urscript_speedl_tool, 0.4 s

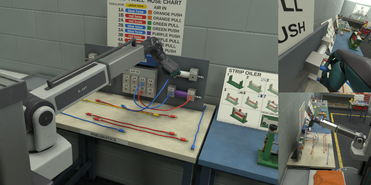R 200 516 1515, 9 91 41, 91 9 -40, 0, tips 15 36 106, 19 57 102, 7 32 70, -8 28 63, -17 31 56. Base. Camera 719, 2 38 93, 100 -4 0

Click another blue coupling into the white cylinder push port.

speedl(in_tool([-0.011, 0.002, -0.004, 0.00, 0.00, 0.00]), a=5)
rq_move(255)
set_thumb([0.000, 0.000, 0.000])
set_index([0.000, 0.000, 0.000])
set_middle([0.000, 0.000, 0.000])
set_ring([0.000, 0.000, 0.000])
set_little([0.000, 0.000, 0.000])
set_base([0.001, 0.000, 0.001])
